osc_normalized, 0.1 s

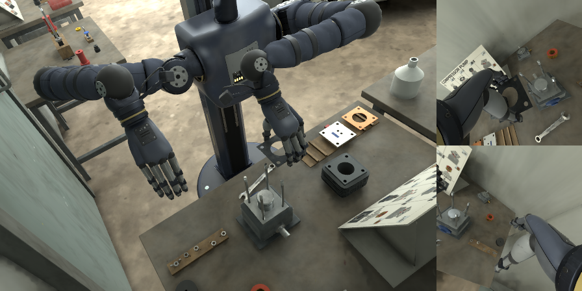R 411 -396 335, 0 0 -100, 100 0 0, 96, tips 15 -12 123, 21 106 124, 4 106 125, -13 107 122, -28 104 102. L 456 -125 247, -3 -2 -100, -100 -3 3, 82, tips 15 4 124, 21 -94 125, 4 -91 125, -13 -95 121, -27 -88 109. Base. Camera 894 -457 894, -63 25 -74, 52 84 -16

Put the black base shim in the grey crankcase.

[0.000, 0.000, 0.000, 0.000, 0.000, 0.000, -1.00, 0.000, 0.000, 0.000, 0.000, 0.000, 0.000, 0.000, 0.000, 0.000, 0.000, 0.000, 0.000, 0.000, 0.000, 0.000, 0.037, -0.081, 0.002, 0.000, 0.000, 0.000, -0.40, 0.000, 0.000, 0.000, 0.000, 0.000, 0.000, 0.000, 0.000, 0.000, 0.000, 0.000, 0.000, 0.000, 0.000, 0.000, 0.000, 0.000, 0.000]
